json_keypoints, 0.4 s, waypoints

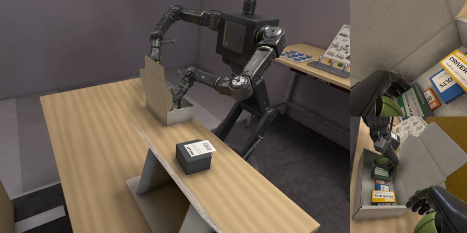R 447 -233 171, 6 9 -99, 57 82 11, 60, tips 15 10 125, 21 84 126, 4 84 125, -13 85 121, -26 84 111. L 471 6 45, 0 0 -100, -100 -1 0, 65, tips 16 -7 124, 21 -87 125, 4 -87 126, -12 -88 122, -27 -83 109. Base. Camera 1049 1003 729, -43 -73 -53, -87 50 3
{"right": {"points": [440.2, -244.0, 290.5, 424.4, -266.0, 167.0, 469.8, -200.9, 175.4], "thumb": [14.9, 9.6, 124.6], "index": [20.8, 84.4, 125.7], "middle": [4.0, 84.4, 125.3], "ring": [-12.7, 85.1, 121.3], "little": [-26.5, 83.6, 110.7]}, "left": {"points": [472.0, 6.6, 164.6, 429.1, 5.9, 44.8, 513.8, 6.5, 44.4], "thumb": [15.8, -7.2, 124.4], "index": [21.0, -86.7, 125.4], "middle": [4.0, -87.3, 125.6], "ring": [-12.1, -87.9, 122.0], "little": [-27.1, -82.8, 109.3]}, "base": [0.0, 0.0, 0.000]}

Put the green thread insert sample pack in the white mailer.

{"right": {"points": [440.7, -244.1, 290.4, 424.8, -266.2, 166.8, 470.3, -200.9, 175.2], "thumb": [15.1, 9.5, 124.6], "index": [20.8, 84.3, 125.8], "middle": [4.0, 84.6, 125.3], "ring": [-12.8, 84.7, 121.3], "little": [-27.7, 87.0, 109.0]}, "left": {"points": [472.0, 6.3, 164.6, 427.9, 5.6, 44.8, 514.8, 6.2, 44.4], "thumb": [15.8, -5.0, 124.4], "index": [20.7, -88.9, 125.4], "middle": [4.2, -89.5, 125.6], "ring": [-12.2, -90.0, 122.0], "little": [-27.1, -84.8, 109.3]}, "base": [0.1, -0.1, 0.000]}
